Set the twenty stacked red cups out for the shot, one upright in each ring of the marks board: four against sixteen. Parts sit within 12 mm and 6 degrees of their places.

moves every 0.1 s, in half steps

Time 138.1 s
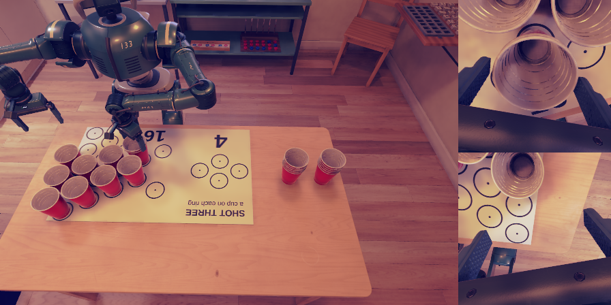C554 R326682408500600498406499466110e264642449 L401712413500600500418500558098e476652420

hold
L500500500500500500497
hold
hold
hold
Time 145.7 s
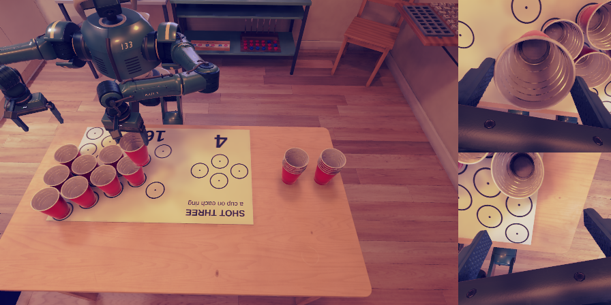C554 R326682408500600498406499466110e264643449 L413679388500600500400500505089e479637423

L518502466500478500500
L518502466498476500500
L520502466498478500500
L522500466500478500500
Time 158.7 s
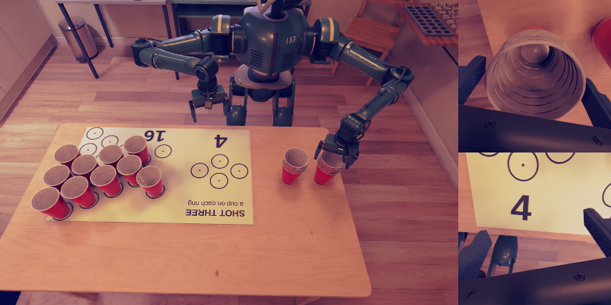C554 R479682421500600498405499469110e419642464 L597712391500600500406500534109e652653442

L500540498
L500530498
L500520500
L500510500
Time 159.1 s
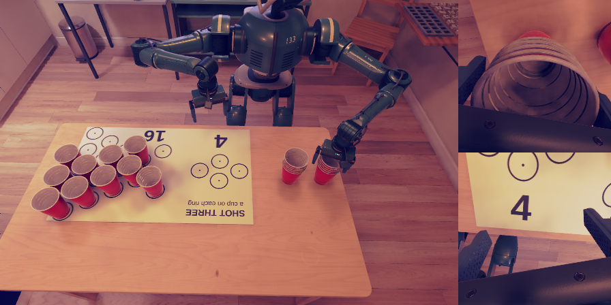C554 R479682421500600498405499469110e419642464 L597719391500600500406500534109e651655442

hold
hold
L500500500
L500500500500500500497
hold
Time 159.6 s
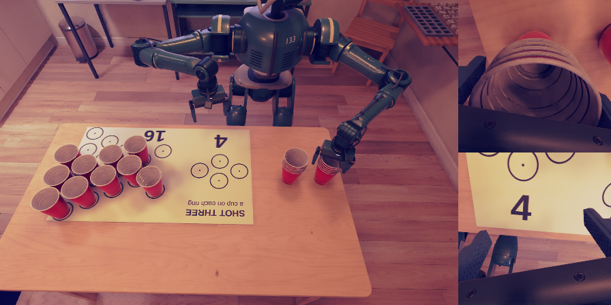C554 R479682421500600498405499469110e419642464 L597719391500600500406500534106e651656442

hold
L500500500500500500497
hold
L500500500500500500497
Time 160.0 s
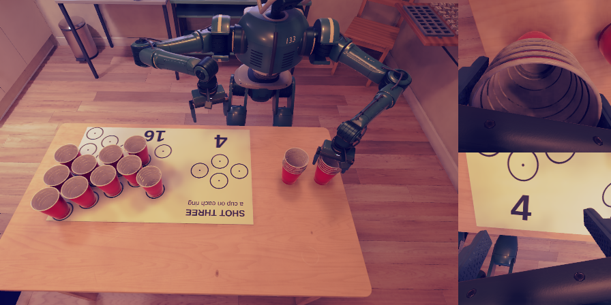C554 R479682421500600498405499469110e419642464 L597719391500600500406500534100e651656442

hold
L500500500500500500497
hold
L500500500500500500497
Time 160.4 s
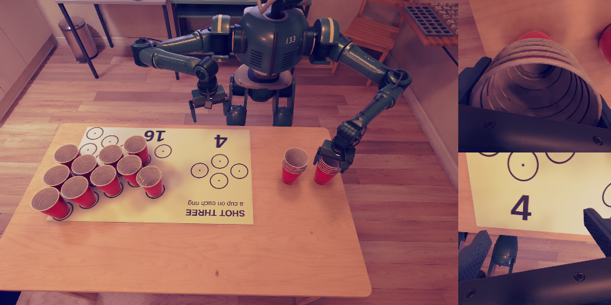C554 R479682421500600498405499469110e419642464 L597719391500600500406500534094e651656442

hold
L500500500500500500497
hold
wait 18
L500494500
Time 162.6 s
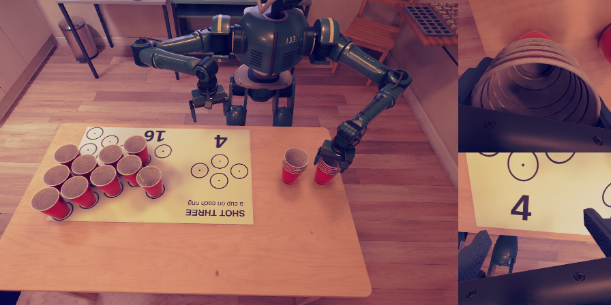C554 R479682421500600498405499469110e419642464 L597719391500600500406500534093e651656442

L500490500
L498484500
L498480500
L500472500
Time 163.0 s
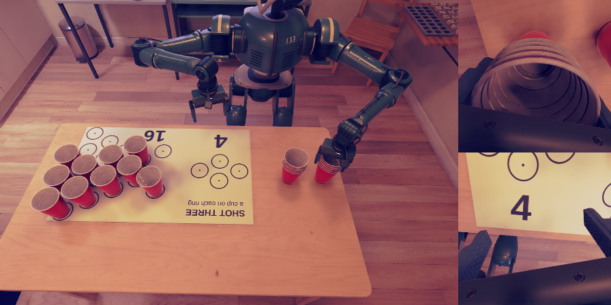C554 R479682421500600498405499469110e419642464 L597716391500600500406500534093e651655442

L500464500
L500454500
L500448500
Re500500500 L500446502e500472500
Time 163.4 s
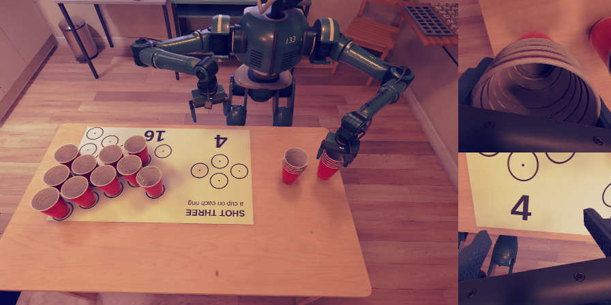C554 R479682421500600498405499469110e419642464 L597707391500600500406500534093e652651442

L502444502
L506442504
L510442506
L514444512
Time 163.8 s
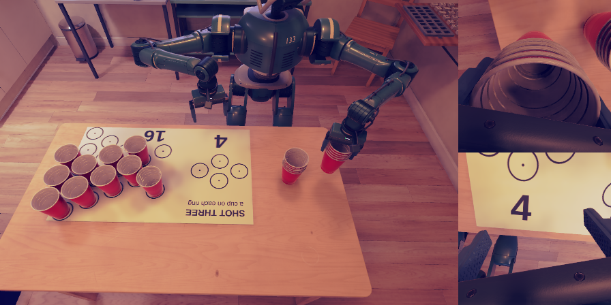C554 R479682421500600498405499469110e419642464 L598697392500600500406500534093e653646443

L518448516
L524454522
L530462526
L534468532
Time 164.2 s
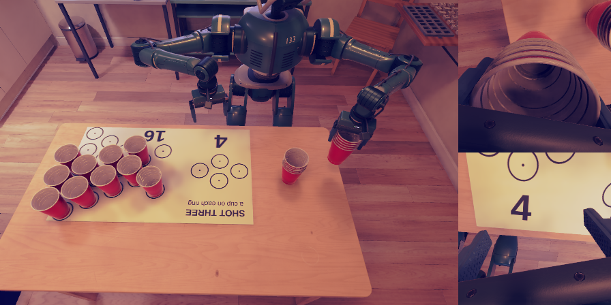C554 R479682421500600498405499469110e419642464 L603685396500600500406500534093e656643447

L536474538
L538478540
L538480540
L534484538
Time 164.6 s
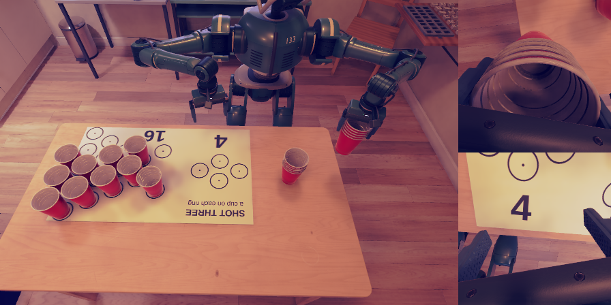C554 R480682421500600498405499469110e419642464 L611680404500600499406500534093e663643455

L528490534
L520494526
L514496518
hold
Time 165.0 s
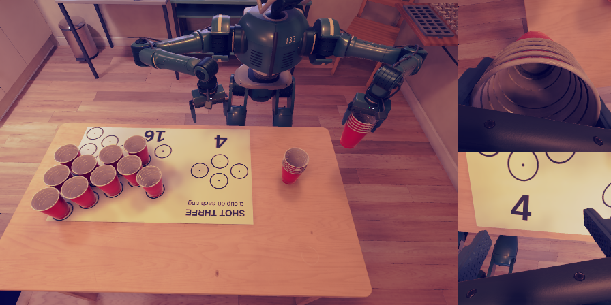C554 R479682421500600498405499469110e419642464 L616679410500600500406500534093e667643461

hold
hold
R506500496
R516502494
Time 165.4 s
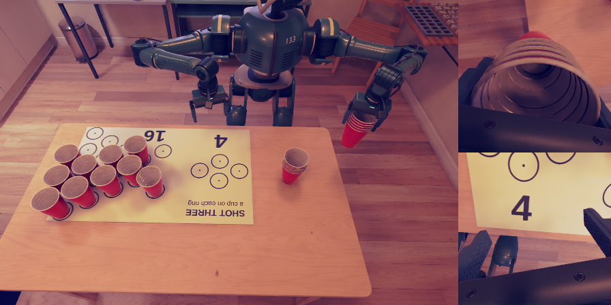C554 R480682420500600498405499469110e419642464 L616679410500600500406500534093e667643461

R530504490
R544504484
R560506478
R572508474
